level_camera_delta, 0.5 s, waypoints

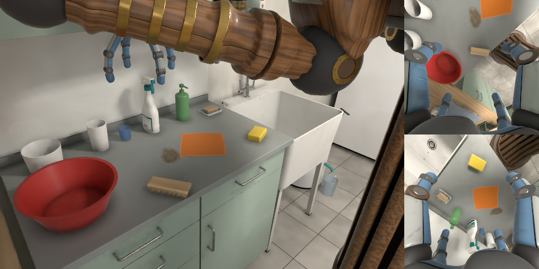R 145 291 1193, 0 100 0, -76 0 -65, 195, tips 0 -110 179, 109 0 179, 0 109 179, -109 0 179. L -173 242 813, 0 100 0, 77 0 63, 178, tips 0 99 179, 98 0 179, 0 -99 179, -98 0 179. Camera 664, 0 49 87, 100 -1 0

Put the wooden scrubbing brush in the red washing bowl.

R500500500500500500500 L525616485501509500469t500487500i479500500m500521500r521500500
